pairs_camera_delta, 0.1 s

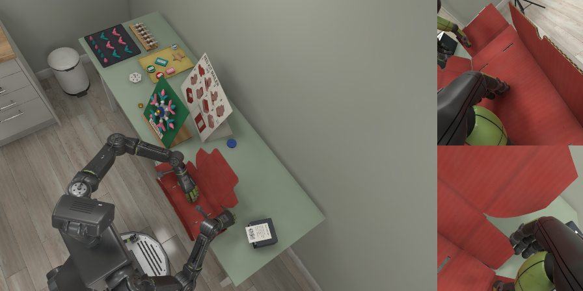R 21 375 1561, -6 44 90, 79 -53 31, 48, tips 15 15 125, 21 78 125, 3 78 125, -12 79 122, -28 81 109. L -176 245 1646, -8 48 87, -55 -75 36, 96, tips 15 14 122, 21 -105 125, 4 -107 125, -12 -107 122, -28 -103 103. Base. Camera 2444, 10 -47 -88

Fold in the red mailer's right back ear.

R: position x=-12 y=+6 z=-1 rotation rx=+0.0 ry=-0.1 rz=+0.1 thumb thumb_x=+0 thumb_y=+0 thumb_z=+0 index index_x=+0 index_y=+0 index_z=+0 middle middle_x=+0 middle_y=+0 middle_z=+0 ring ring_x=+0 ring_y=+0 ring_z=+0 little little_x=+0 little_y=+1 little_z=+0 | L: position x=-3 y=+4 z=+9 rotation rx=+1.6 ry=-1.6 rz=+0.8 thumb thumb_x=+0 thumb_y=-2 thumb_z=+1 index index_x=+0 index_y=-2 index_z=+0 middle middle_x=-2 middle_y=+6 middle_z=+3 ring ring_x=+0 ring_y=+1 ring_z=+0 little little_x=+0 little_y=-1 little_z=-1
